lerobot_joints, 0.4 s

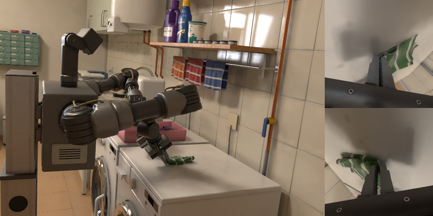R joints 104 -2 -108 118 -69 -34 113, 493 44 877, 56 27 -78, -81 -2 -59, 7. L joints 106 32 -119 135 -47 -41 86, 494 127 876, 56 -35 -76, 81 2 59, 3. Torso joints 636. Base. Camera -50 -1242 1375, 36 92 -18, 93 -35 8
{"right_j1.pos": 104.0, "right_j2.pos": -1.8, "right_j3.pos": -107.9, "right_j4.pos": 117.8, "right_j5.pos": -69.4, "right_j6.pos": -34.3, "right_j7.pos": 112.7, "right_grip.pos": 7, "left_j1.pos": 106.2, "left_j2.pos": 32.1, "left_j3.pos": -118.5, "left_j4.pos": 135.4, "left_j5.pos": -46.8, "left_j6.pos": -40.9, "left_j7.pos": 85.5, "left_grip.pos": 3, "t1.pos": 636.2, "forward.pos": 0.0, "left.pos": 0.0, "turn_left.pos": 0.0}

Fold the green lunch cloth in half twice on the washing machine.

{"right_j1.pos": 104.8, "right_j2.pos": -0.8, "right_j3.pos": -107.2, "right_j4.pos": 119.0, "right_j5.pos": -69.6, "right_j6.pos": -33.3, "right_j7.pos": 113.2, "right_grip.pos": 19, "left_j1.pos": 106.3, "left_j2.pos": 32.0, "left_j3.pos": -118.5, "left_j4.pos": 135.4, "left_j5.pos": -46.9, "left_j6.pos": -40.8, "left_j7.pos": 85.6, "left_grip.pos": 0, "t1.pos": 636.2, "forward.pos": 0.0, "left.pos": 0.0, "turn_left.pos": 0.0}
